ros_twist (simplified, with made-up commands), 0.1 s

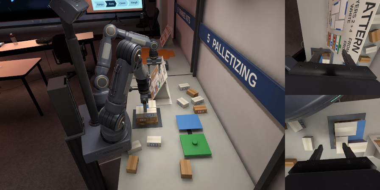R 304 -7 181, 0 0 -100, 33 95 0, 66. L 491 266 274, 0 0 -100, 94 -33 0, 66. Base. Camera 21 -894 919, 24 79 -57, 94 -34 -7

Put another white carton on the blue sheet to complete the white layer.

right_twist: {linear: {x: 0.000, y: 0.000, z: 0.000}, angular: {x: 0.00, y: 0.00, z: 0.00}}
right_gripper: {position: 0.066}
left_twist: {linear: {x: 0.091, y: -0.033, z: 0.096}, angular: {x: 0.00, y: 0.00, z: 0.00}}
left_gripper: {position: 0.066}
cmd_vel: {linear: {x: 0.000, y: 0.000}, angular: {z: 0.00}}
